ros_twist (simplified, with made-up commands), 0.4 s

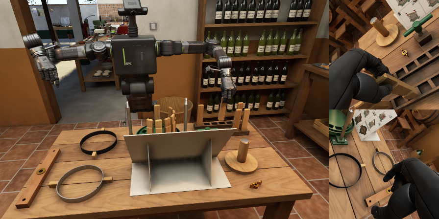R 409 -389 347, 0 0 -100, 76 64 0, 35, tips 14 12 124, 15 81 125, 7 44 74, -10 40 66, -22 39 60. L 386 519 188, 0 0 -100, -100 1 0, 6, tips 15 -36 124, 24 -58 125, 5 -57 126, -10 -42 56, -22 -41 51. Base. Camera 1398 84 664, -89 7 -45, 9 100 -2

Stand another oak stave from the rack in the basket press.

right_twist: {linear: {x: -0.001, y: -0.001, z: 0.000}, angular: {x: 0.00, y: 0.00, z: 0.00}}
right_gripper: {position: 0.035}
right_thumb: {thumb_x: 0.000, thumb_y: 0.000, thumb_z: 0.000}
right_index: {index_x: 0.000, index_y: 0.000, index_z: 0.000}
right_middle: {middle_x: 0.000, middle_y: 0.000, middle_z: 0.000}
right_ring: {ring_x: 0.000, ring_y: 0.000, ring_z: 0.000}
right_little: {little_x: 0.000, little_y: 0.000, little_z: 0.000}
left_twist: {linear: {x: -0.062, y: -0.188, z: 0.115}, angular: {x: 0.00, y: -0.01, z: -0.16}}
left_gripper: {position: 0.000}
left_thumb: {thumb_x: 0.000, thumb_y: 0.000, thumb_z: 0.000}
left_index: {index_x: 0.000, index_y: 0.000, index_z: 0.000}
left_middle: {middle_x: 0.000, middle_y: 0.000, middle_z: 0.000}
left_ring: {ring_x: -0.002, ring_y: -0.003, ring_z: -0.002}
left_little: {little_x: 0.000, little_y: 0.000, little_z: 0.000}
cmd_vel: {linear: {x: 0.000, y: 0.000}, angular: {z: 0.000}}
